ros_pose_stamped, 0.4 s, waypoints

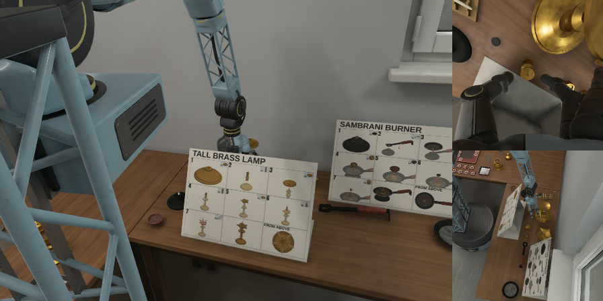R 703 -91 107, -1 0 -100, 42 -91 -1, 53, tips 0 -41 176, 30 124 157, 0 36 178, -30 124 158. Camera -279 -336 805, 83 23 -50, 22 -97 -7
pose: {position: {x: 0.7034, y: -0.0911, z: 0.1068}, orientation: {x: -0.976, y: -0.217, z: 0.004, w: 0.002}}
gripper: {position: 0.0535}
thumb: {thumb_x: 0.0000, thumb_y: -0.0405, thumb_z: 0.1758}
index: {index_x: 0.0303, index_y: 0.1242, index_z: 0.1572}
middle: {middle_x: 0.0000, middle_y: 0.0363, middle_z: 0.1779}
ring: {ring_x: -0.0303, ring_y: 0.1237, ring_z: 0.1576}

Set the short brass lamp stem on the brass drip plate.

pose: {position: {x: 0.7306, y: -0.0769, z: 0.0469}, orientation: {x: -0.976, y: -0.217, z: 0.004, w: 0.002}}
gripper: {position: 0.0514}
thumb: {thumb_x: 0.0000, thumb_y: -0.0386, thumb_z: 0.1763}
index: {index_x: 0.0303, index_y: 0.1244, index_z: 0.1563}
middle: {middle_x: 0.0000, middle_y: 0.0370, middle_z: 0.1774}
ring: {ring_x: -0.0303, ring_y: 0.1247, ring_z: 0.1576}
